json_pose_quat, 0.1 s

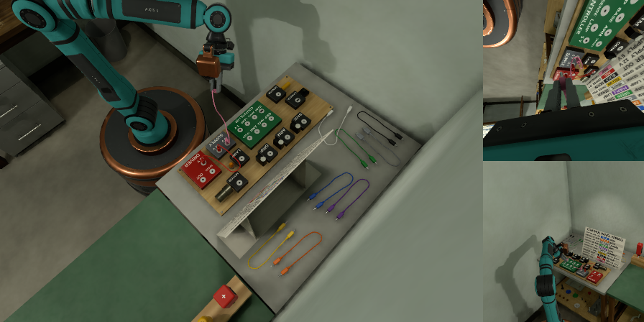R 408 269 187, 40 -42 -82, 74 67 1, 11. Camera 1059 23 1019, -39 18 -90, 55 84 -7
{"arm": {"position": [0.408, 0.269, 0.187], "rotation": [0.280, 0.388, 0.870, -0.116], "gripper": 0.011}}

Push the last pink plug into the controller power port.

{"arm": {"position": [0.403, 0.254, 0.172], "rotation": [0.344, 0.342, 0.865, -0.132], "gripper": 0.000}}
